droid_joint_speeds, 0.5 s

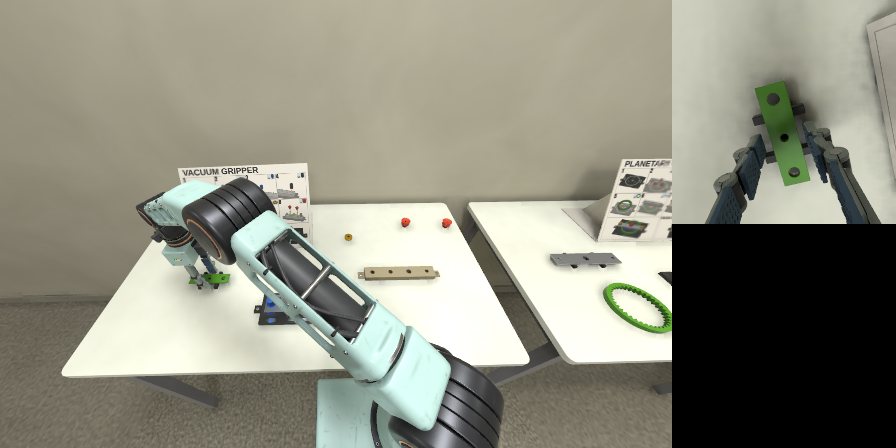R joints -53 61 2 58 -2 61 -35, 411 531 34, 0 0 -100, 100 0 0, 47. Torso joints 397. Base. Camera 1 133 675, 70 -2 -71, -2 -100 0

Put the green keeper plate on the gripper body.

[0.00, 0.01, 0.00, 0.00, 0.00, -0.01, 0.00, 0.95, 0.000, 0.000, 0.000, 0.000]
